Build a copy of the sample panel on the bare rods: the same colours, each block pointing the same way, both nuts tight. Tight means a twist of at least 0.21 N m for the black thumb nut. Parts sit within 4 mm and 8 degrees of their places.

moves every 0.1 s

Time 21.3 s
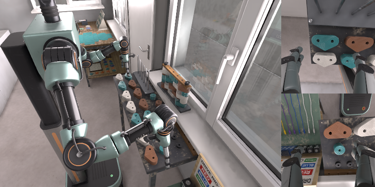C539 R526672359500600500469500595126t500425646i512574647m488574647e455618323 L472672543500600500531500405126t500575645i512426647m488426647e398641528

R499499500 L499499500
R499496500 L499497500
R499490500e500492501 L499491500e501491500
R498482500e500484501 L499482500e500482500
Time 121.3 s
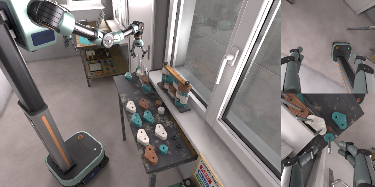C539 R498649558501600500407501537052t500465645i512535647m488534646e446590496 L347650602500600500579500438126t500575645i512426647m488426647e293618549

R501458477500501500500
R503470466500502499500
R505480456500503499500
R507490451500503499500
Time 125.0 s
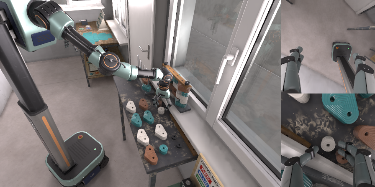C539 R536681445500600500417500555050t500466645i512533647m488533646e463595427 L347650602500600500579500438126t500575645i512426647m488426647e294618549

R498503499
R498504499
R498505500
R499504500
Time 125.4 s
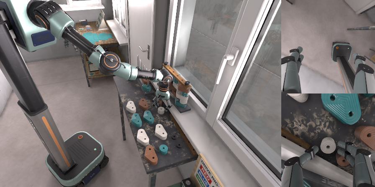C539 R536684445500600500417500555050t500466645i512533647m488533646e463596428 L347650602500600500579500438126t500575645i512426647m488426647e294618549

R499504500
R498504500
R498504500
R498503499
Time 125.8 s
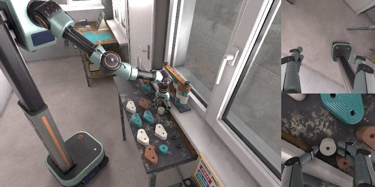C539 R536686445500600500417500555050t500466645i512533647m488533646e464596431 L347650602500600500579500438126t500575645i512426647m488426647e294618549

R498502499
hold
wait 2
Rt500505500i500495500m500495500
hold
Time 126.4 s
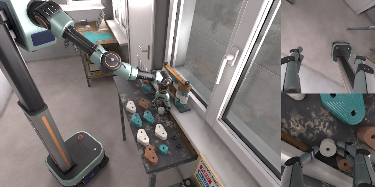C539 R536686445500600500417500555045t500468645i512531647m488530646e464596431 L347650602500600500579500438126t500575645i512426647m488426647e294618549

Rt500505500i500495500
Rt500505500i500495500m500496500
Rt500505500i500495500m500496500
Rt500501500i500499500m500500501
Rt500507498i500495498m500496499
Rt500513496i500490497m500491497
Rt500517494i500487496m500487496
Rt500516495
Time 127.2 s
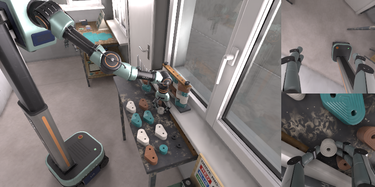C539 R536687444500600500417500555036t500473645i512526646m488526646e464596431 L347650602500600500579500438126t500575645i512426647m488426647e294618549

Rt500516495i500487497
hold
hold
R498492500500501499500
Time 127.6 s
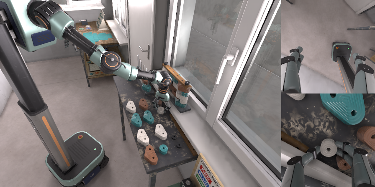C539 R536687444500600500417500555036t500473645i512526647m488526646e464596431 L347650602500600500579500438126t500575645i512426647m488426647e294618549

R498484501500502499500
R496476501500504500500
R495469503500507500500
R492461508500511499500
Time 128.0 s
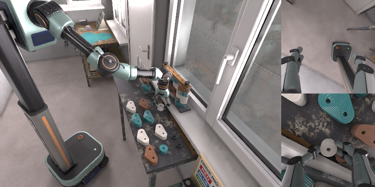C539 R535678445501600500420501560036t500473645i512526647m488526646e462595423 L347650602500600500579500438126t500575645i512426647m488426647e294618549

R490457512501516499500
R488460513501518500500
R487466514501519500500
R489471515501519499500
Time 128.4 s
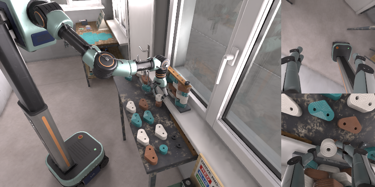C539 R531662451502600500437501578036t500473645i512526647m488526646e462589411 L347650602500600500579500438126t500575645i512426647m488426647e294618549

R490474514501519499500
R490477514502519500500
R489479514502520500500
R489480515501520500500
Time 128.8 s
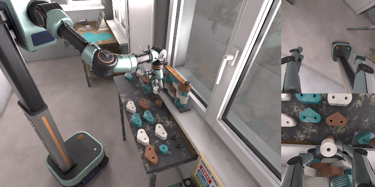C539 R527653457504600501462500592036t500473645i512526647m488526646e463583407 L347650602500600500579500438126t500575645i512426647m488426647e294618549

R489481516501519500500
R491481517501519499500
R492483517501519499500
R491485517501519500500
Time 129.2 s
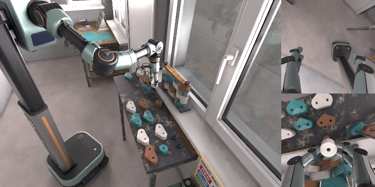C539 R523646464505600501489500599036t500473645i512526647m488526646e463583408 L347650602500600500579500438126t500575645i512426647m488426647e294618549

R491485518502520500500
R492485518502520500500
R492486519501519501500
R493486519501519501500
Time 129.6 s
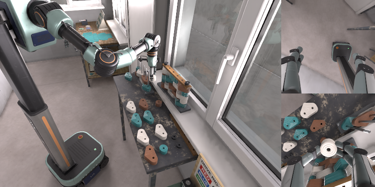C539 R520640472505600501518498598036t500473645i512526647m488526646e464586412 L347650602500600500579500438126t500575645i512426647m488426647e294618549

R493487520501519500500
R493488521501519500500
R494489522501519501500
R495491523500519501500
